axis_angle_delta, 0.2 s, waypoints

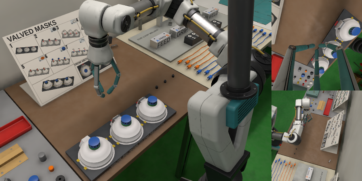R 466 136 127, 0 0 -100, -100 0 0, 15, tips 0 -14 199, 12 7 199, -12 7 200. Base. Camera -76 516 719, 53 -53 -67, -71 -71 0

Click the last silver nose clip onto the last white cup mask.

position: 3.2 -3.3 1.2; rotation: 0.10 0.09 -0.99 0.5; gripper: 1.6; thumb: 0.0 0.0 0.0; index: 0.1 0.0 0.0; middle: 0.0 0.0 0.0
base: 0.0 0.0 0.0
